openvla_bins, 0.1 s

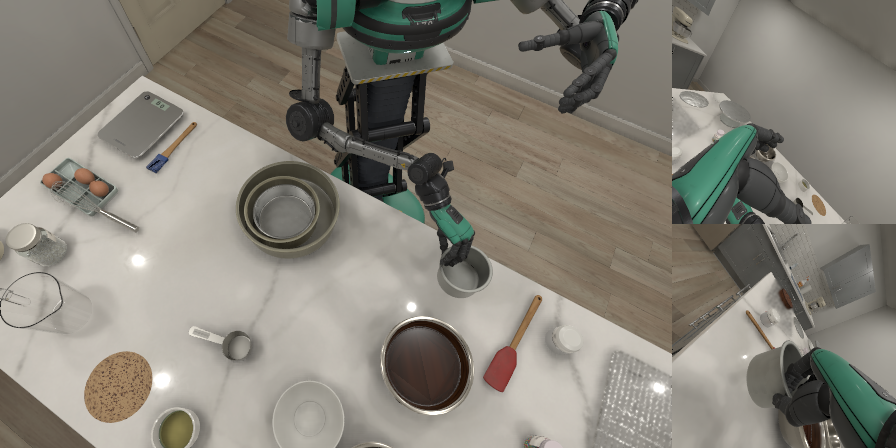R 264 72 878, -9 78 61, 80 43 -42, 0, tips 18 41 123, 21 53 125, 7 52 124, -12 55 121, -27 50 109. L 329 -241 578, -92 38 4, -33 -83 45, 96, tips 15 12 123, 21 -106 124, 4 -106 125, -13 -107 122, -28 -104 102. Camera 940, 2 -43 -90

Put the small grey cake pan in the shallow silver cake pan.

120 119 117 128 128 128 0 128 128 128 128 128 128 128 128 128 128 128 128 128 128 128 128 128 128 128 128 128 255 128 128 128 128 128 128 128 128 128 128 128 128 128 128 128
